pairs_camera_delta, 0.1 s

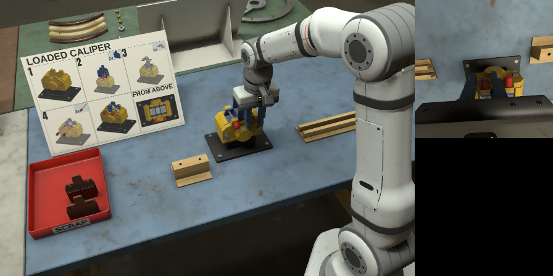R 129 -43 1061, 4 71 70, -95 24 -19, 26. Base. Camera 1661, -4 -71 -70

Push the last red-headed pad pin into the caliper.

position x=+5 y=+7 z=-19 | base forward=+0 left=+0 turn_left=+0.0
